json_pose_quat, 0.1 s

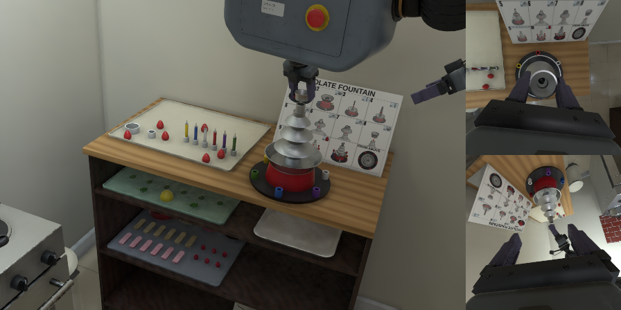R 376 -182 429, 7 76 -64, -100 9 0, 94. L 381 171 323, 41 -1 -91, -3 -100 0, 51. Base. Camera -896 -429 861, 73 48 -49, 58 -81 7
{"right": {"position": [0.376, -0.182, 0.429], "rotation": [0.313, -0.613, 0.668, 0.284], "gripper": 0.094}, "left": {"position": [0.381, 0.171, 0.323], "rotation": [0.002, 0.977, -0.016, 0.210], "gripper": 0.051}, "base": [0.000, 0.000, 0.000]}

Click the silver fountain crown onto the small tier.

{"right": {"position": [0.377, -0.182, 0.429]}, "left": {"position": [0.380, 0.170, 0.321], "rotation": [0.002, 0.977, -0.015, 0.211], "gripper": 0.041}}
